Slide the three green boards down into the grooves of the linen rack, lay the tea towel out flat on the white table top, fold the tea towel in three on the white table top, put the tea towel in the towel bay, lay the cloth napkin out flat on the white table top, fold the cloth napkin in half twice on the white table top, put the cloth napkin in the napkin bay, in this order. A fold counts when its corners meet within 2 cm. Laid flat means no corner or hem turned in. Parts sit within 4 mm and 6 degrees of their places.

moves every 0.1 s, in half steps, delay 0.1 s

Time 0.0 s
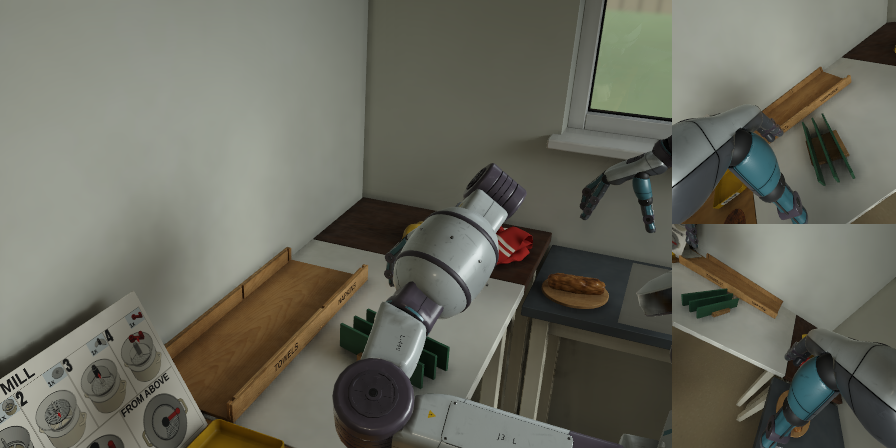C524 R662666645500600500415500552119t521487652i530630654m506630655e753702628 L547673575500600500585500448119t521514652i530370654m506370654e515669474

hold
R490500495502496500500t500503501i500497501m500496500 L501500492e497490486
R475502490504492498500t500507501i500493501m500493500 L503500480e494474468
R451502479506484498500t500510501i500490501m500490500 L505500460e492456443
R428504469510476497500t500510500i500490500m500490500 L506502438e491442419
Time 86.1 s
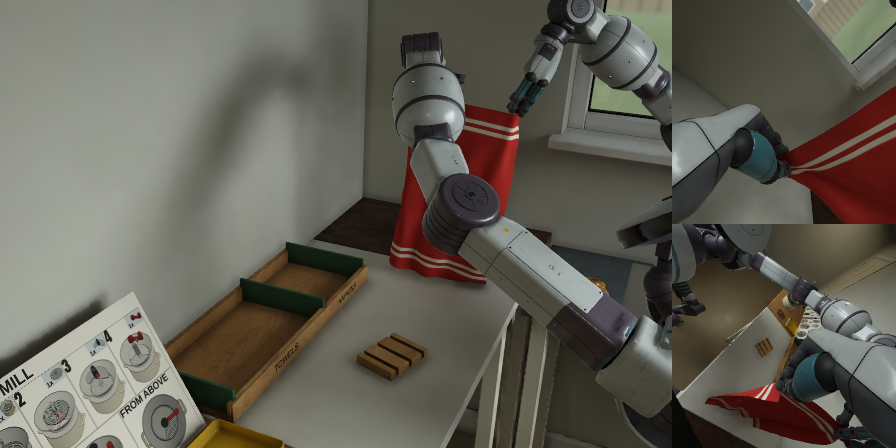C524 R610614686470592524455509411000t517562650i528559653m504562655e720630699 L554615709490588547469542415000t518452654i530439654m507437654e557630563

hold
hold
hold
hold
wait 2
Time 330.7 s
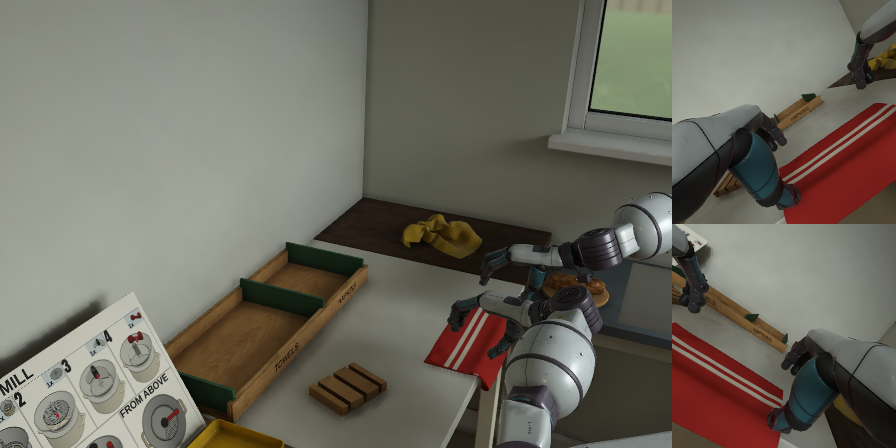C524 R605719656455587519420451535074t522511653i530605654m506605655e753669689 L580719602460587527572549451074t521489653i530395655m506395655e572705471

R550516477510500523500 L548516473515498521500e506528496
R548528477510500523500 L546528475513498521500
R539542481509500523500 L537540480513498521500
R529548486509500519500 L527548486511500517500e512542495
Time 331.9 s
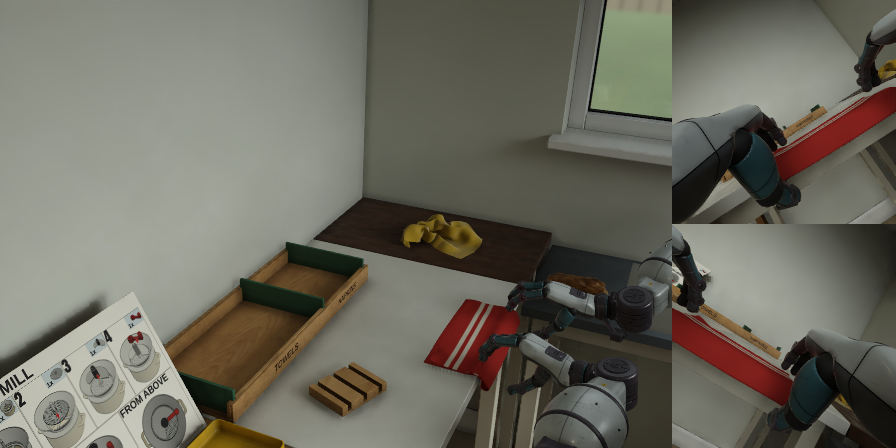C524 R618736650434570527435429528074t522511653i530605654m506605655e764684688 L593736595441570539559571462074t521489653i530395655m506395655e576721468

hold
R500502500502500502500t500497500i500504500m500504500 L500500500500500502500t500503500i500496500m500496500
R498504500502500504500t500493500i500507500m500507500 L500502500502500504500t500507500i500493500m500493500
R496510502503502508500t500490500i500510500m500510500 L496504504505500508500t500510500i500490500m500490500
R490514505505500510500t500489500i500510500m500510500 L492506505507500511500t500511500i500490500m500489500
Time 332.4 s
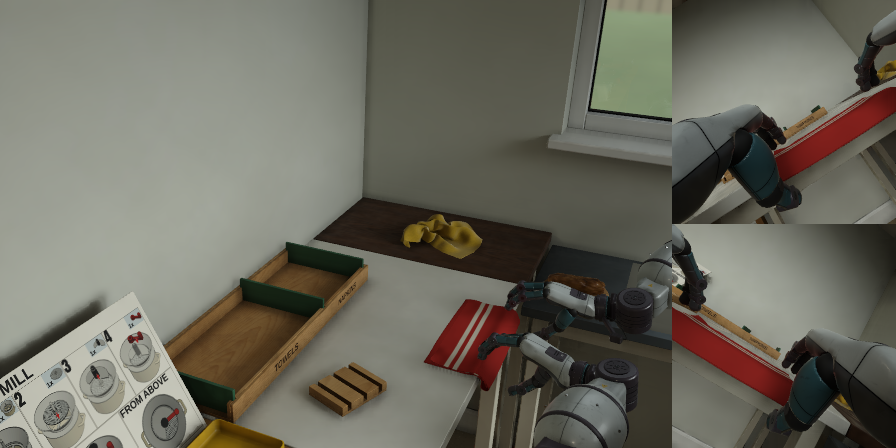C524 R618737650433569528436428527084t521506653i530610655m506610655e764684689 L593736596439569540558572462084t521494653i530390655m506390655e576721468

R481518509505500508500t500490500i500510500m500510500e470498506 L481510509505500508500t500510500i500490500m500490500e500500498
R473518512502500506500 L473512514504500504500
R465512516 L465510518502500502500
R461510519 L463510518e500494494
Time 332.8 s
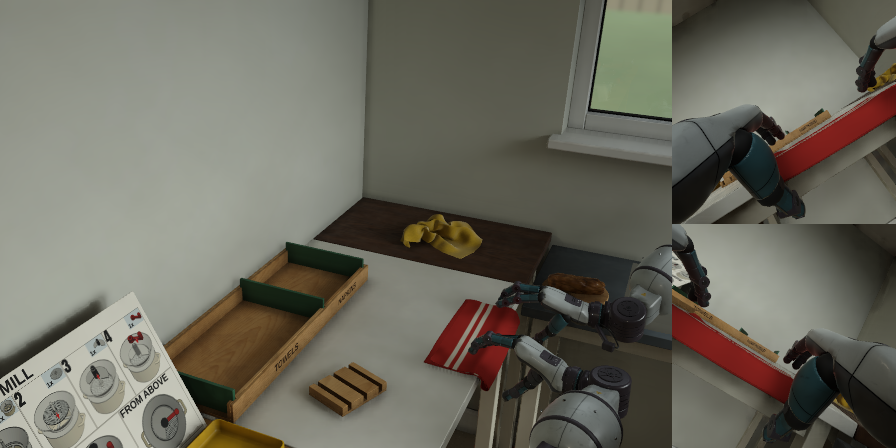C524 R613740652429564530441424526107t521494653i530622655m506621655e757684690 L587738598436564542554577465107t521506653i530378655m506379655e576722467

R461502519 L461504517
R461500517 L463502518
R469500516 L471500514e496492498
R477498510 L477498510
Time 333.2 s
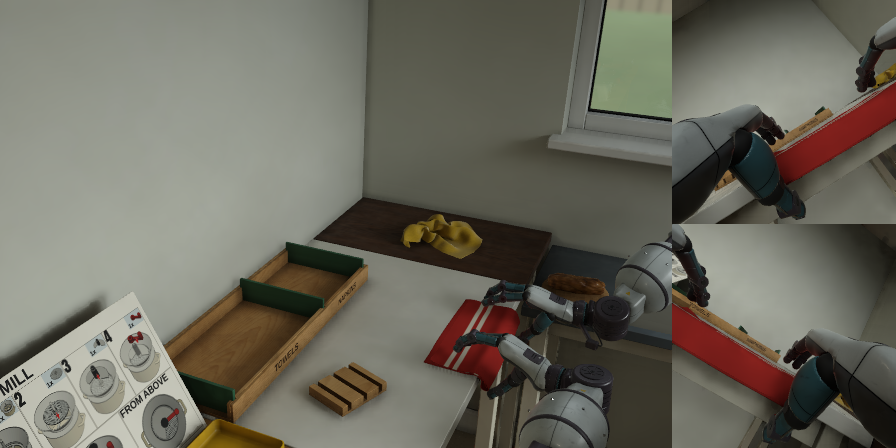C524 R605741656430565529441424526107t521494653i530622655m506622655e750683691 L580739602436564542554577465107t521506653i530378655m506378655e576721467

R490492505 L490492505
R496484502 L496486502
R500478500 L500480500
R500474500 L500476500
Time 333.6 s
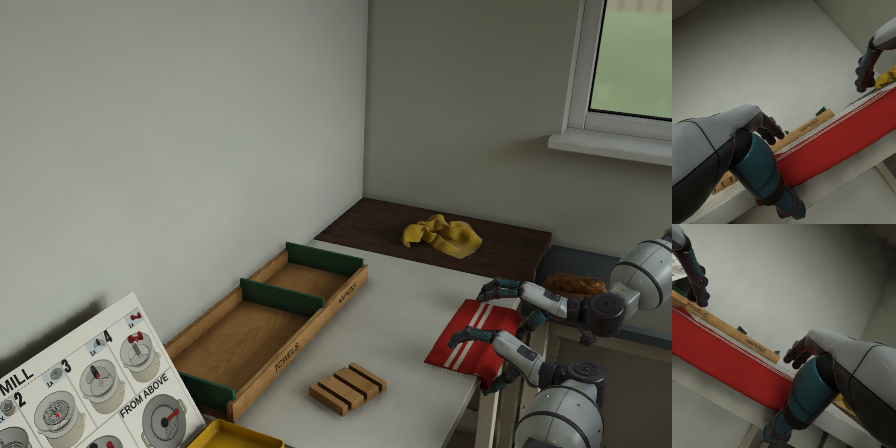C524 R604738657430565530441424526107t521494653i530622655m506622655e749682691 L578736602436564542554577465107t521506653i530378655m506378655e576719467

R500470500 L502474498e494484504
R502470498 L504472498
R506470496 L504474496
R508470497 L506474496
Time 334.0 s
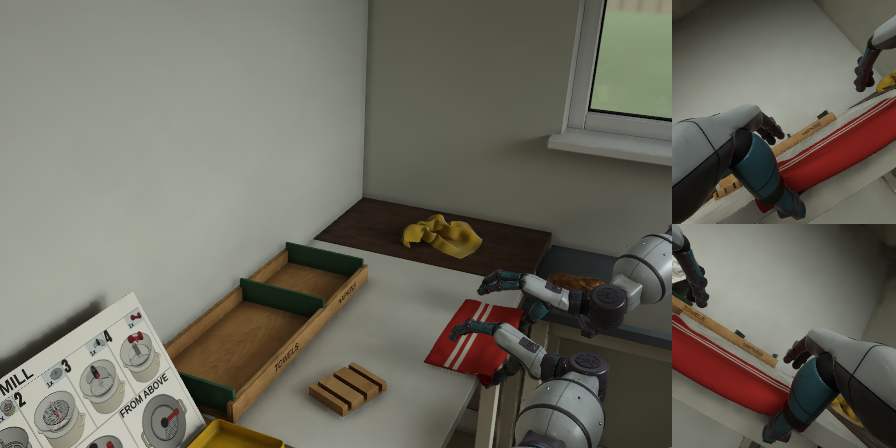C524 R604733657430565530441424526107t521494653i530622655m506622655e751681690 L579732602436564542554577465107t521506653i530378655m506378655e575717467

R508470495 L506474496e498484502
R508472495 L506474498
R506470496 L504474498
R506476498 L504478498
